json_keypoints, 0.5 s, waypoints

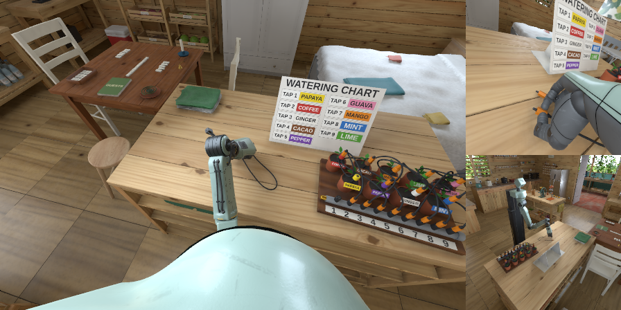R 614 117 846, 20 14 -97, 69 -73 3, 1, tips 23 41 129, 25 68 132, 8 54 77, -14 52 68. Base. Camera 103 19 1522, 59 15 -79, 25 -97 0
{"arm": {"points": [589.8, 99.8, 962.0, 606.8, 124.4, 845.3, 620.9, 109.4, 846.0], "thumb": [22.8, 41.1, 128.6], "index": [25.0, 67.7, 131.8], "middle": [8.2, 53.9, 76.5], "ring": [-13.5, 51.8, 67.7]}, "base": [0.0, 0.0, 0.000]}

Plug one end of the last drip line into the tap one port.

{"arm": {"points": [587.4, 84.8, 1003.4, 604.9, 108.5, 886.6, 621.6, 97.8, 888.7], "thumb": [23.0, 46.3, 126.5], "index": [26.0, 60.7, 127.8], "middle": [8.2, 53.9, 75.5], "ring": [-13.5, 51.8, 67.6]}}
